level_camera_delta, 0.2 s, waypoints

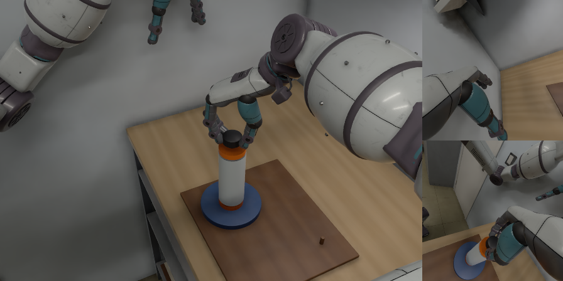R 32 542 631, 0 100 0, -90 0 44, 29, tips 22 31 153, 30 81 154, 5 81 154. L -87 426 895, 0 100 0, -71 0 -71, 119, tips 21 13 152, 30 -130 154, 6 -130 154. Camera 767, -1 66 75, 100 2 0

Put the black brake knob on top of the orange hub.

R499500500500506500485t502518496i500489497m500495498 L500500500
